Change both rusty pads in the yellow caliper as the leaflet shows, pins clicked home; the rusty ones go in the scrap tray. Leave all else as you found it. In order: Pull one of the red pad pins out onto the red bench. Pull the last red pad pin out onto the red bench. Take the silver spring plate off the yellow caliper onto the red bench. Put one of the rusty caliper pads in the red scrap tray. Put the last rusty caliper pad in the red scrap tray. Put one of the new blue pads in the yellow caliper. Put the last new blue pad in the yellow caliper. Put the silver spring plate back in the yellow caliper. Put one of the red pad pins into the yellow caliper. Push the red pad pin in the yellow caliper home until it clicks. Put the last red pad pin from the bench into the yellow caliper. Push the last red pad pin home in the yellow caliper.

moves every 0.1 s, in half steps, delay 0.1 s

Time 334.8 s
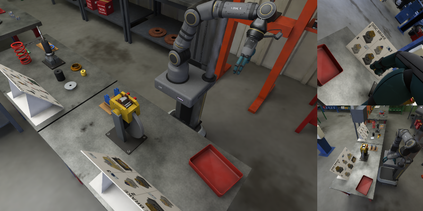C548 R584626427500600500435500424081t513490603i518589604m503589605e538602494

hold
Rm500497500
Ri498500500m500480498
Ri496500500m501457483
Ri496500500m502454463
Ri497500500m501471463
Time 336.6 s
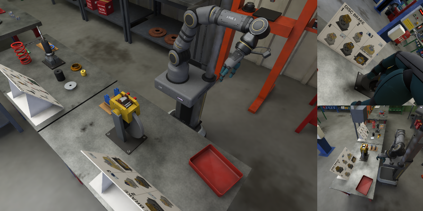C548 R564634416491600500414493449026t513512605i513565605m505537562e538602490

R381534468497548516500t500500499i500497500m501500500
R379534474499546516500t500503500i500496500m500500501
R380534482499546516500t500506499i500494499m500500501
R378534486499546516500t502523494i503479493m500500498
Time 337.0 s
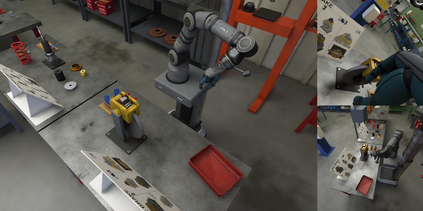C548 R545640410483599503405484474017t513518604i513559605m506536562e537604485

R377532494499546516500t499500501i499501501m499500500
R378532502499544516500t499494502i498508502m500500501
R378530510499542516500
R379530516499542518500
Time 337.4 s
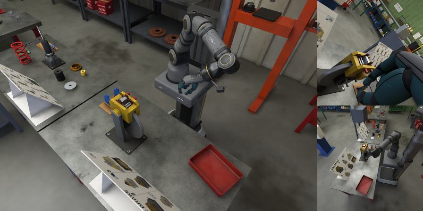C548 R520647408474596509404474506008t513525604i514554605m505536562e535605480

R380528524501542518500
R380530530501542518500
R383528538501542518500
R385528544501540518500
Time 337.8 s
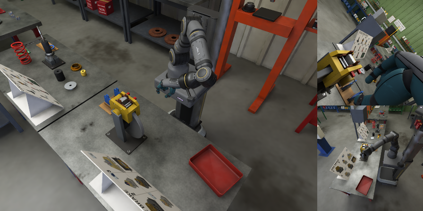C548 R500652411468593517411464528015t513520605i513558605m505537563e532607475

R390530549503540518500
R396534549503538518500
R419542539503528514500
R450550522503516508500
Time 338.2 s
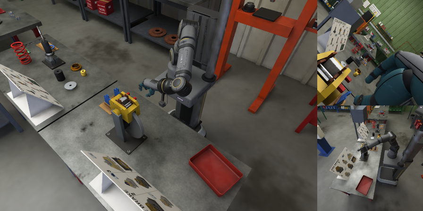C548 R477658420463588529428453552015t513520605i513558605m505537563e528609471

R477540508
R492520501500502502500
hold
hold
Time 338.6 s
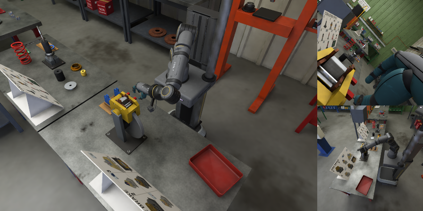C548 R471665423462587533434450556015t513520605i513558605m505537563e527612467

hold
R498500502
R496506502
R490518505
R484530505
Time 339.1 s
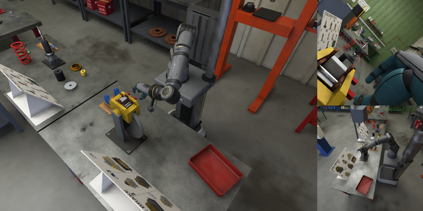C548 R470666423462587532434450556015t513520605i513558605m505537563e527612467

R483534507
R485532509
R487528509
R489522509
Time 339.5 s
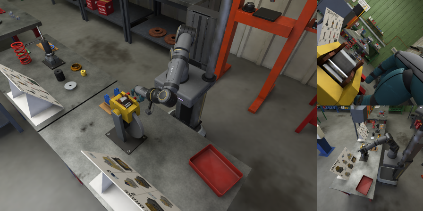C548 R468672425462586533434450556015t513520605i513558605m505537563e526613465

hold
hold
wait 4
R496500500
hold
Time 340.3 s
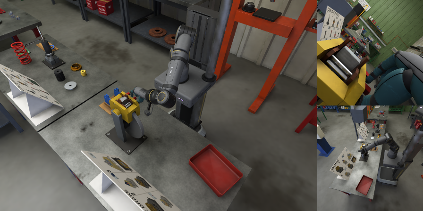C548 R467674425462587532434450556015t513520605i513558605m505537563e526613465

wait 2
Rt500503500i500499500
Rt500506500i500496500
Rt500506500i500496500
Rt500505500i500495500
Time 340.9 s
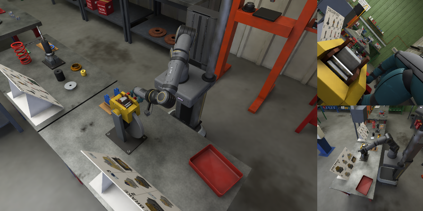C548 R467674425462587532434450556012t513523605i513557605m505537563e526613465

Rt500505500i500495500
Rt500505500i500495500
Rt500501500i501495500
Rt500504499i500497499
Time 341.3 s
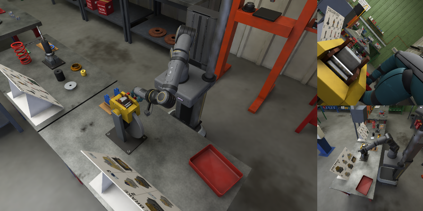C548 R467674425462587532434450556004t513527605i513552605m505537563e526613465

Rt502517494i503485494m500500498
Rt503529487i505474487m500500497
Rt504534481i506470482
R498498500t504532482m500500497
Rt504532482i506469482m500500497
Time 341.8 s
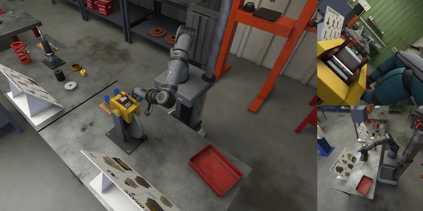C548 R467674425462587532434450556000t513531604i514549605m505537560e526613465

hold
Rm500500497
hold
hold
R505498508t505532483m500500498
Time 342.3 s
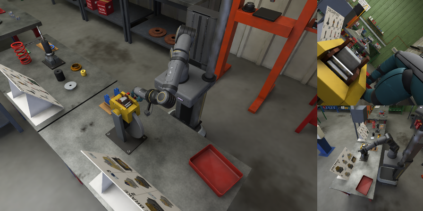C548 R467674425462587532434450556000t513531604i514549605m505537556e526613465

R511498517
R518498525
R523500530500502500500t503532482m500501498
R525498532
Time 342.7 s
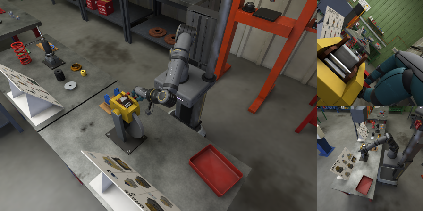C548 R468674427462587532434450556000t515530604i514549605m506537554e526612467

R525498532
R525498532
R525500532
R525500532
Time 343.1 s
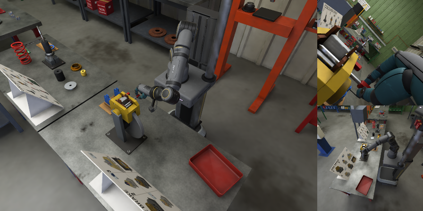C548 R471674430461587532434450556000t515530604i514549605m506538553e527610470

R523498532
R518498525
hold
hold
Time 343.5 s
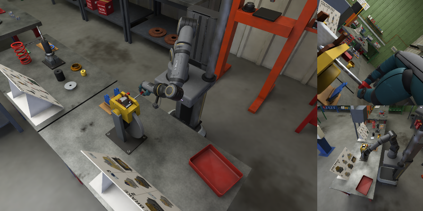C548 R476674436462587532434450556000t513531604i514549605m506538553e528607474

hold
R516500521t504529485i506471484
R534498541t503525488i505475487
R549500558t502522490i504478489
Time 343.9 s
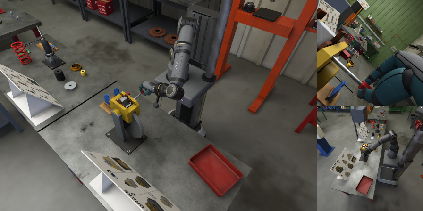C548 R477674437462587532435450557000t513531604i513549605m506538553e528607475

R553506562500500498500t502520492i504480491
R550536546495500492500t502519493i503481492
R542568525489502485500t502518493i503483493
R530598502484502479500t503517494
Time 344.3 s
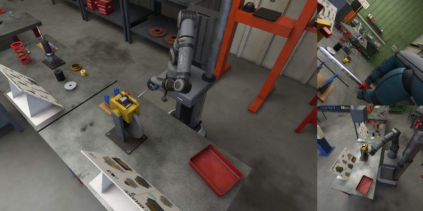C548 R486676447463587531433451557001t512530604i515550605m506538553e528603484

R521610486482502477500t506515494
R516616479480500476500i501485494
R516618477480500476500
R516618479478500476500t504516494
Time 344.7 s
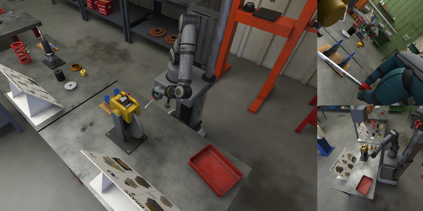C548 R491693446473593523429464561002t512529605i513549605m506538553e530606477

R516618479478500476500t502516494e510534447
R514618479478500476500i503486494
R514616479480500476500
R512604481482500479500
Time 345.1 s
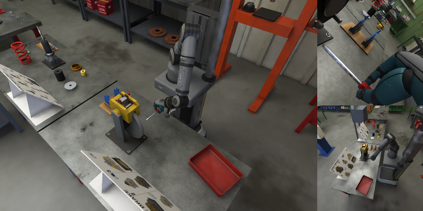C548 R495716442488599511426483565002t514530604i513549605m506538553e532612467

R509588487487500485500
R503566492491500491500
R502548498
R500526500
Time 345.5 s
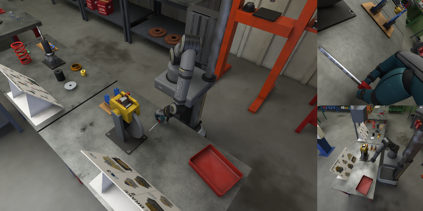C548 R498736438499600501425499566002t514530604i515550605m506538553e531621457

hold
hold
hold
R498500500t501508498i500493498
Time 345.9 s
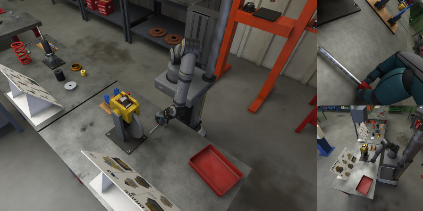C548 R498740438500600500425500566002t514530604i515550605m506538553e531623456

Rt500499500i500499500
Ri500501500
Rt500499500i500501500
Rt500499500i500502500
Rt500498500i500503500
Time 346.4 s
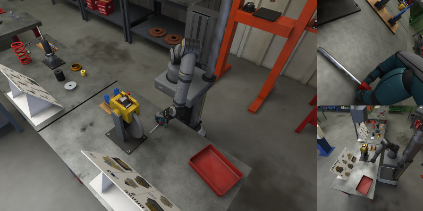C548 R498740438500600500425500566005t514528605i514552605m506538553e531623456

Rt500492500i500507500m500499504
Ri499505500m500500505
Rt499495500m500500505
Ri499501500m500500505
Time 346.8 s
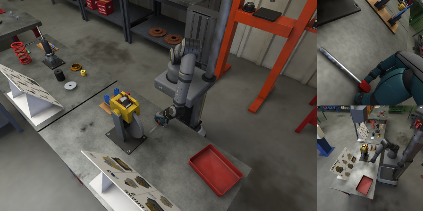C548 R498740438500600500425500566013t514522605i514557606m506537556e531623456

R498488500m500499504
R496460502m500499504
R490428505502500504500m500500502
R483400509507500507500
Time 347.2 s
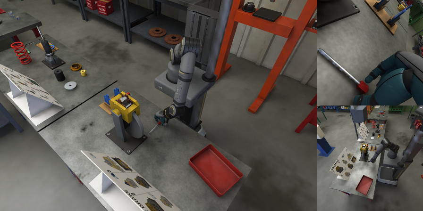C548 R498737438500600500425500566015t513520605i513558606m506536561e531621457

R475386514511500513500
R469380517513500515500
R467378517513500515500
R467378517513500515500
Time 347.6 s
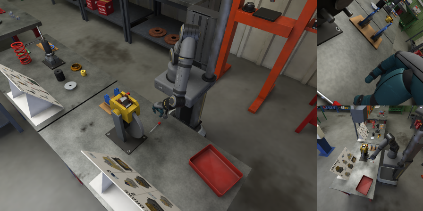C548 R494718440494600505425492565015t513520605i513558606m506537562e530611469

R467378517515500515500
R467378517515500517500
R465378515515500517500
R463378513515500517500
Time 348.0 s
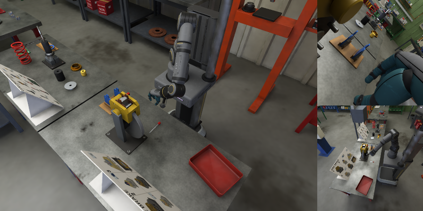C548 R489698443486598512426481564015t513520605i513558606m506537562e528604481

R456384504515500517500
R443394487518502521500
R427414466518502521500
R415442445518500521500
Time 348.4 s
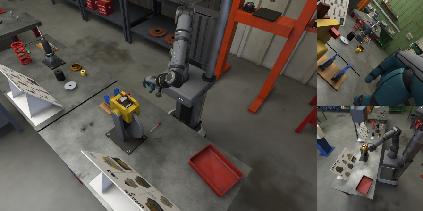C548 R480674444475594522429466562015t513520605i513558606m506537562e526602488

R414470437516500519500
R427490440511498515500
R448500454507498511500
R472502474
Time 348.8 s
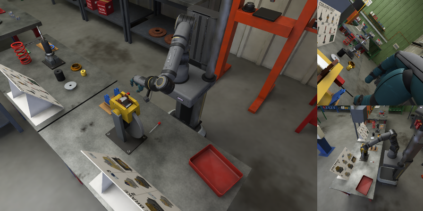C548 R467666436466589531433454559015t513520605i513558606m506537562e526607475

hold
hold
R498500502500500500500
hold
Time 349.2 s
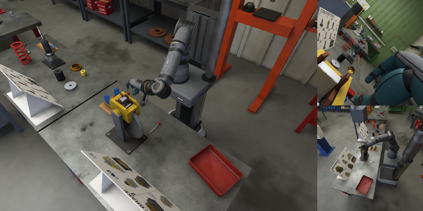C548 R462666431462587532435450557015t513520605i513558606m506537562e525609471

R494506502
R488518503
R482528505502500500500
R481530508
R483528509
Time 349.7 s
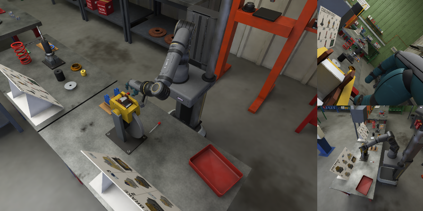C548 R461668432462587533435450557015t513520605i513558606m506537562e525610470

R487526509
R489520509
hold
R496504502
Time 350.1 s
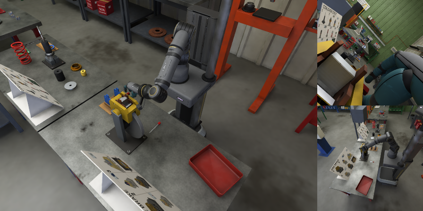C548 R458674433462586533435450556015t513520605i513558606m506537562e524611468

hold
hold
hold
Rt500506500i500495500
hold
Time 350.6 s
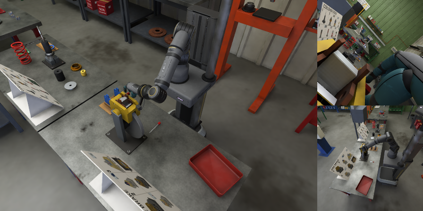C548 R458674433462586533435450557015t513520605i513558606m506537562e524611468

Rt500506500i500494500
Rt500506500i500494500
Rt500505500i500494500
Rt500506500i501494500
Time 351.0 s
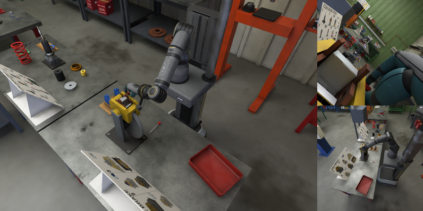C548 R458674433462586533435450557005t513527605i513552606m506537562e524611468

Rt500506498i501493498
Rt502519492i504481491m500500498
Rt504530484i506471483m500500497
Rt504533482i504468480
